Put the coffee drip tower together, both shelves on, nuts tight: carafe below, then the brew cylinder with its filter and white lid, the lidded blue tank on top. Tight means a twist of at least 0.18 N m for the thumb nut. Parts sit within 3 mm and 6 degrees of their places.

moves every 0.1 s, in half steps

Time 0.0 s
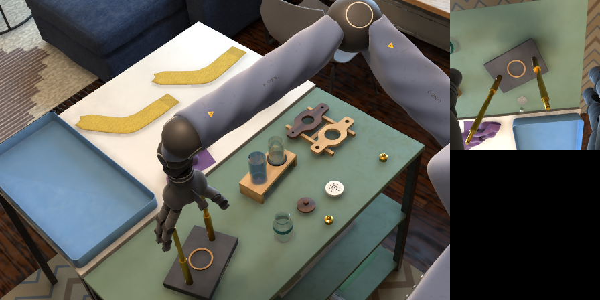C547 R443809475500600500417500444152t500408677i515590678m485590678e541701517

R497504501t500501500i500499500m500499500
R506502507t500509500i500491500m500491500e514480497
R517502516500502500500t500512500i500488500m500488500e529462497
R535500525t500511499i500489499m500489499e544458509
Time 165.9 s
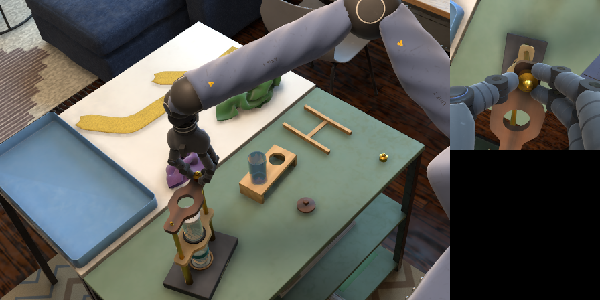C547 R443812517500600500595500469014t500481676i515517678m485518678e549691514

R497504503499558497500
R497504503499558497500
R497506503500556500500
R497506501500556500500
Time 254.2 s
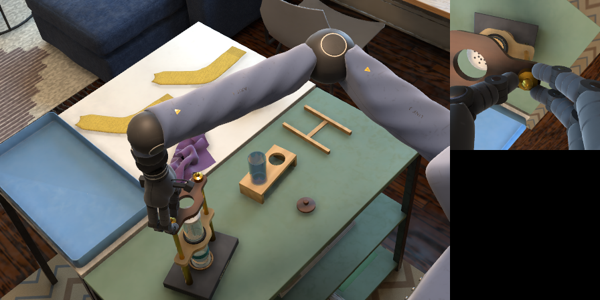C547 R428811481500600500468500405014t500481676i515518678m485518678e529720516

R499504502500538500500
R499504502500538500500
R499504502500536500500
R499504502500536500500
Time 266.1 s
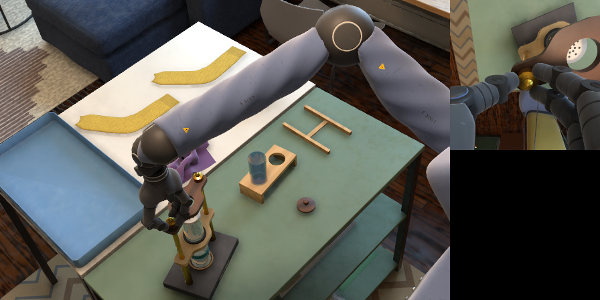C547 R428812479499600500577501564014t500481676i515518678m485517678e534692497

R499506504500538500500
R499506504500538500500
R499506504500536500500
R499504504500536500500
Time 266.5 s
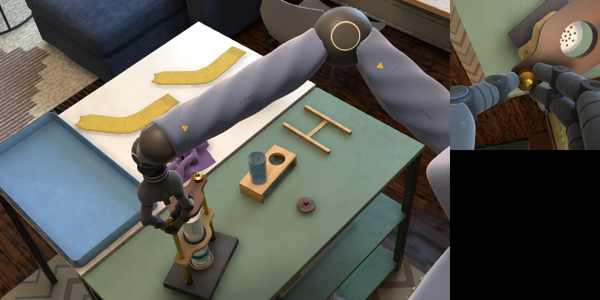C547 R428812479499600500592501540014t500481676i515518678m485517678e533695500

R499504504500536500500
R499506504500536500500
R499504504500536500500
R499504504500538500500
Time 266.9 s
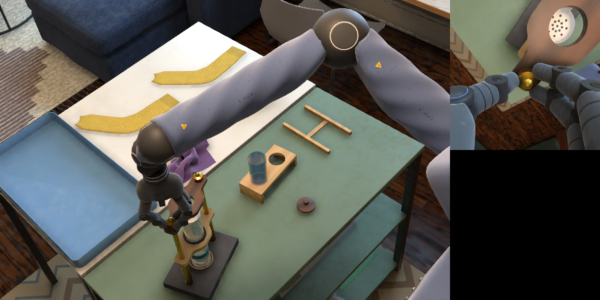C547 R427812479499600501599501513014t500481676i515518678m485517678e533698503

R499504504500538500500
R499504504501536498500
R499506504499536497500
R499506504500536500500
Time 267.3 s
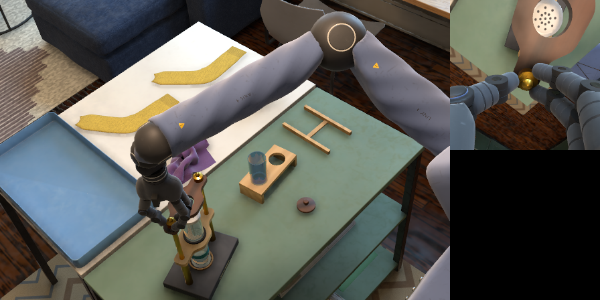C547 R427812479500600501599500485014t500481676i515518678m485517678e532702504

R500504504500536500500
R500504504500538500500
R500506504500538500500
R500506504500536500500
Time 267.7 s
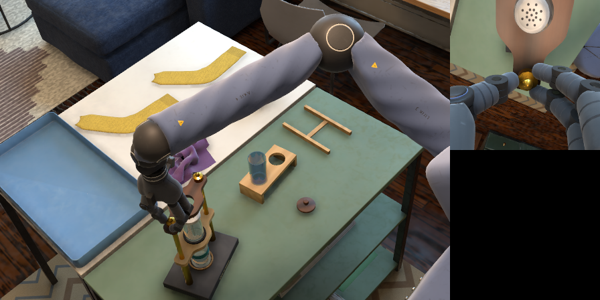C547 R427812480499600501591501458014t500481676i515518678m485517678e531705507

R500504504500536500500
R500504504500536500500
R500506504500536500500
R501504503501536498500
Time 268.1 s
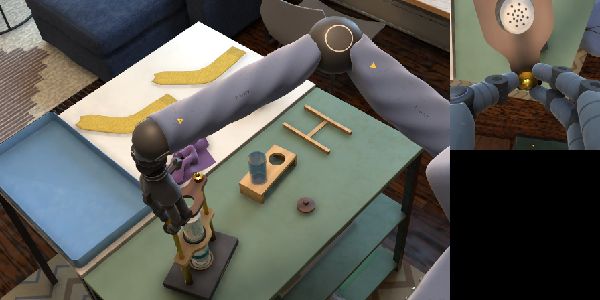C547 R427812480499600501576501435014t500481676i515518678m485517678e531708509

R501504503501536498500
R501506503500536500500
R501506503500538500500
R501504503500538500500
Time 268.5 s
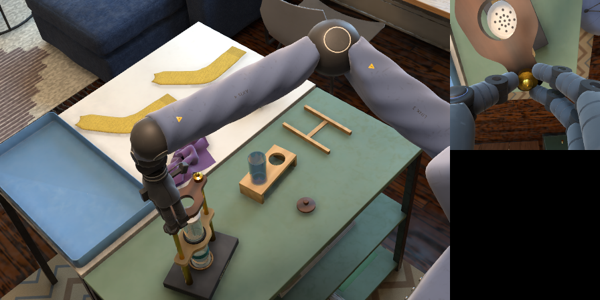C547 R427812480500600501555501417014t500481676i515518678m485517678e530711511

R501504503500536500500
R501504503498536499500
R501506503498536499500
R501506503500536500500
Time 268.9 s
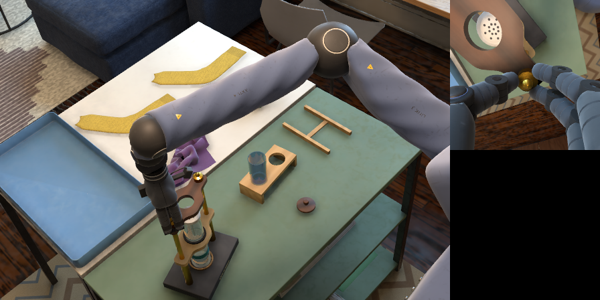C547 R427812480500600500531500405014t500481676i515518678m485517678e530714513

R501504503501536498500
R501504503501536498500
R502504501500538500500
R502506501500538500500
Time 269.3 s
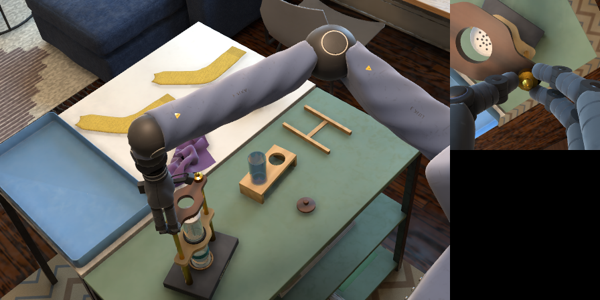C547 R428812481500600501503501400014t500481676i515518678m485517678e530716514

R501506503500536500500
R502504501500536500500
R502504501498536499500
R502504501498536499500
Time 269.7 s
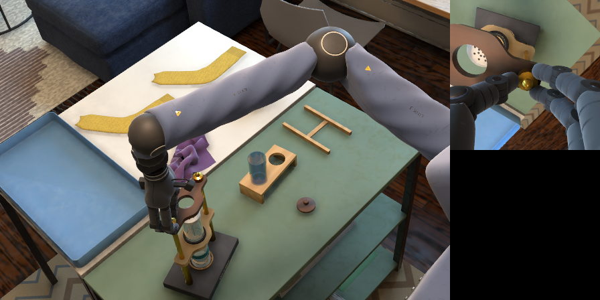C547 R428812481500600500476500403014t500481676i515518678m485517678e529719516

R502506501501536498500
R502506501501536498500
R500504500500536500500
R500504500500536500500
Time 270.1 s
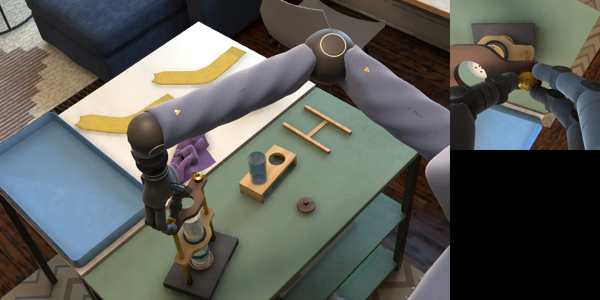C547 R428812481500600500450501413014t500481676i515518678m485517678e529721516

R502504501500536500500
R500506500498536499500
R500506500498536499500
R500504500500536500500
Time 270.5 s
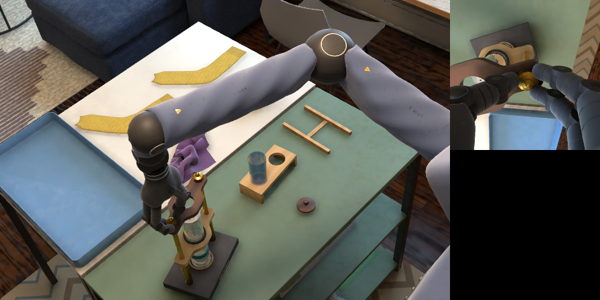C547 R428812481500600500428500430014t500481676i515518678m485517678e529721517

R500504500500538500500
R500504500501538498500
R500504500499536497500
R499506497500536500500
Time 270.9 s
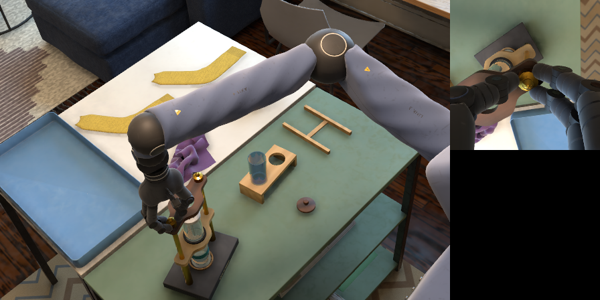C547 R429812481501600500412501453014t500482676i515518678m485517678e529721516

R500504500500536500500
R500504500500536500500
R498506499500536500500
R498504499498536499500
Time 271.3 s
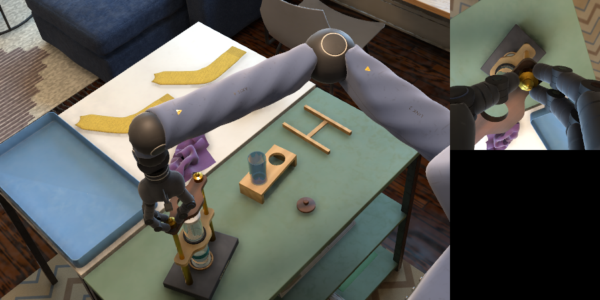C547 R429812480500600500402500479014t500482676i515519678m485517678e529721517

R498504499498536499500
R498506499500536500500
R498506499500536500500
R498504499500536500500
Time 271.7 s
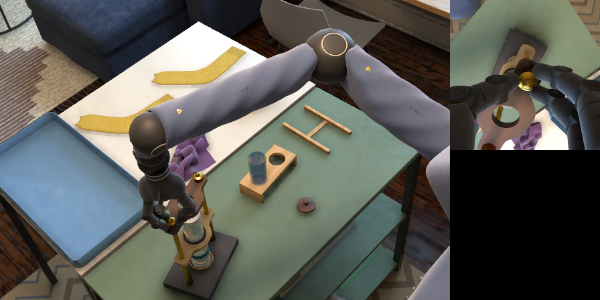C547 R429812480500600500400500506014t500482676i515519678m485517678e529721517

R498504499500536500500
R498504499498536499500
R498504499498536499500
R498506499500536500500
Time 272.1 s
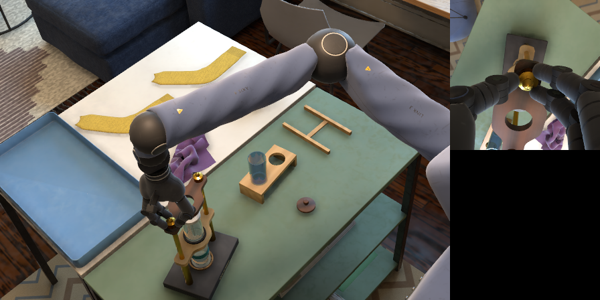C547 R429812480500600499406500533014t500482676i515519678m485517678e530721517

R496504499500538500500
R496504499498538499500
R497506501498534499500
R497504501500520500500
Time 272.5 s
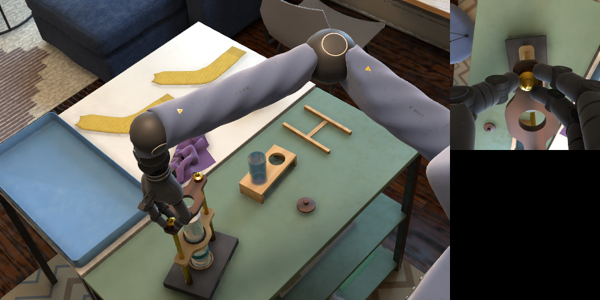C547 R429812480500600499418500558014t500482676i515519678m485517678e530722517

hold
hold
Rt500513495i500490497m500490497e505478493
Rt500504498i500497499m500497499e506472490
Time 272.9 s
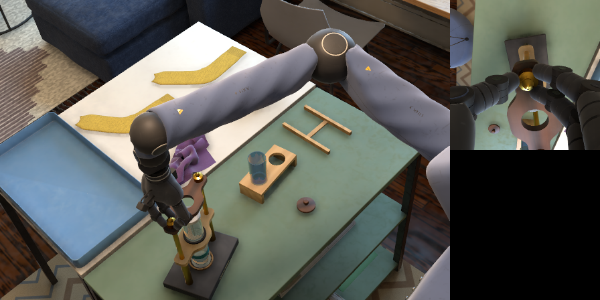C547 R429812480500600500420500560014t500482676i515519678m485517678e530721517

Rt500499500i500501500m500501500e510468491
R497504501t500498500i500502500m500502500
Rt500497500i500503500m500503500
Rt500496500i500504500m500504500
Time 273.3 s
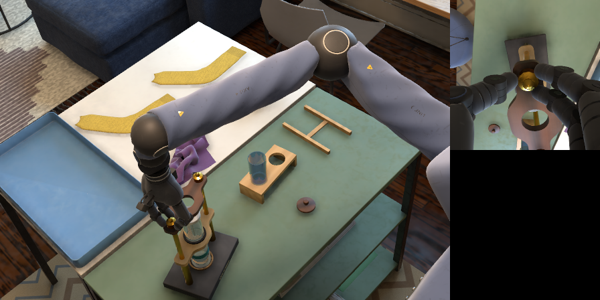C547 R429812479500600500420500560019t500479676i515521678m485520679e530718516

Rt500489500i500512500m500513499
Rm500514499
Ri500506500m500508500
Rt500497500m500502500
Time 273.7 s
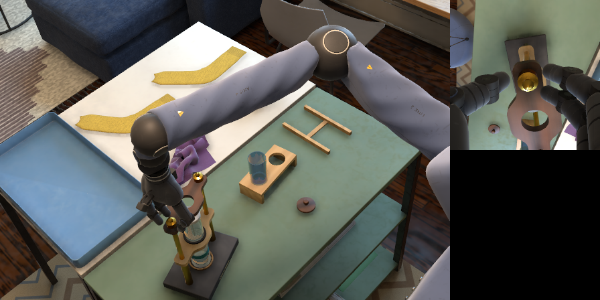C547 R429812479500600499420500560041t500469677i515532678m485532678e530718516

hold
R497502501e505480493
R497500501m500499500e508472490
R497498501e509468488
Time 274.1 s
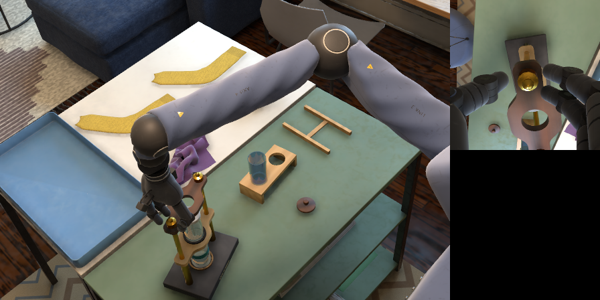C547 R429811479500600500420500560041t500468677i515531678m485532678e530716515

R497494503e511468489
R499492504500498500500e511466489
R497490503500492500500e512462486
R497488503500486500500e513452477
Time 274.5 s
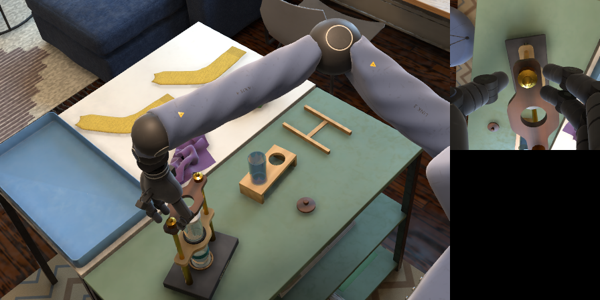C547 R429809480500600500418500558041t500468677i515531678m485531678e531710512

R499486504500478500500e517444474
R499484502498470499500e517450479
R499488502498462499500e514460482
R499496504500444500500
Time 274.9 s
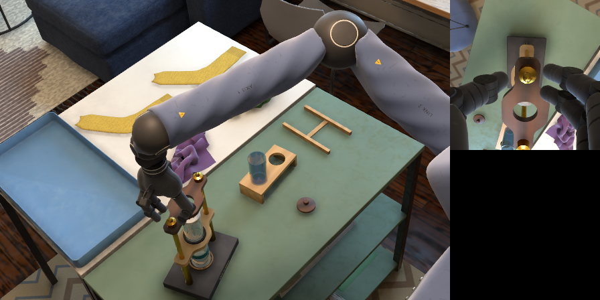C547 R429806480500600499408501539041t500468677i515531678m485531678e533702507

R499500504500428500500
R499502504500420500500e513460477
R497502503500420500500
R499502504500418500500e511470483
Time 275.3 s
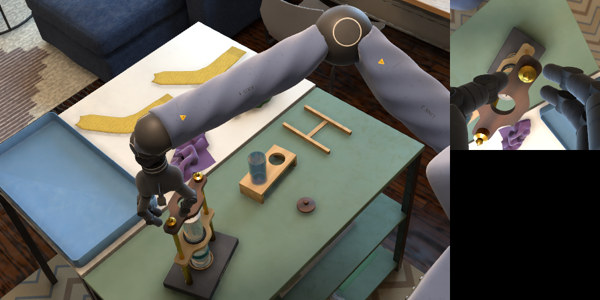C547 R429805480501600500402501482041t500468677i515531678m485531678e534696502

R498504506500418500500
R498504506498418499500
R496504505500416500500e515458467
R497502503500416500500
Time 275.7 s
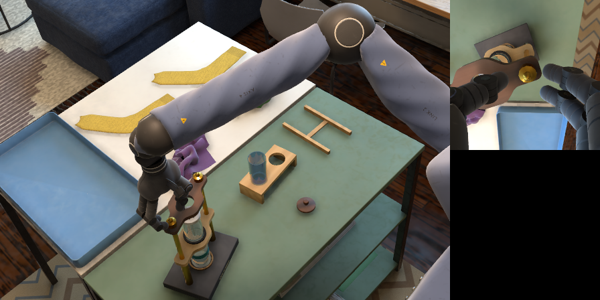C547 R429805481501600500431501428041t500468677i515531678m485531678e535691497

R497502501500416500500
R495502502500416500500e514458465
R494502504500418500500
R497502503500418500500
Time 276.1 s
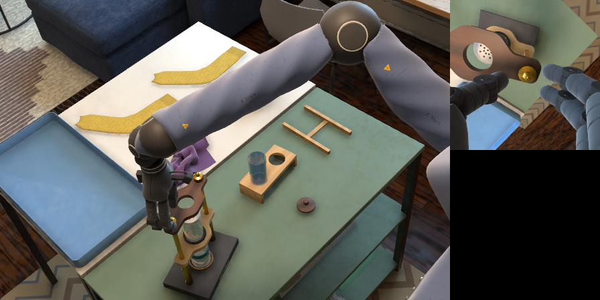C547 R428805481501600501487501401041t500468677i515531678m485531678e535685489

R497504503497416501500e514476482
R496504500498416499500e512488498
R495504502500416500500e510488497
R495504502500418500500e511484494
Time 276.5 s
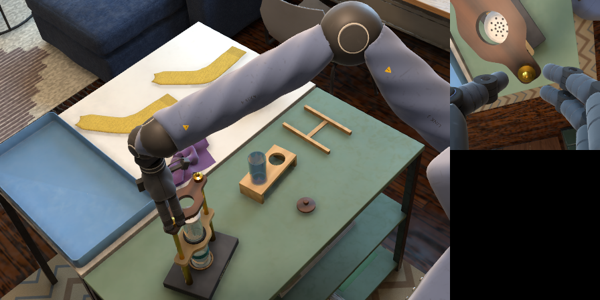C547 R428805480500600501548500412041t500468677i515531678m485531678e535684488

R498504499500418500500e512486496
R498502499500416500500e513488501
R498502499500416500500e512484496
R497502501500416500500e512486496
